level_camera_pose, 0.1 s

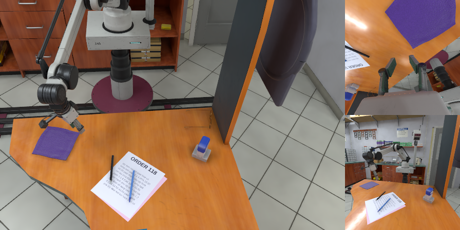R -333 1000 825, 17 97 19, -79 1 61, 40. Base. Camera 1862, 5 73 68, 100 -7 0
R417750456517597519421501561040 B500500500

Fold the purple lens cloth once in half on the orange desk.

R400751456509599514411501546040
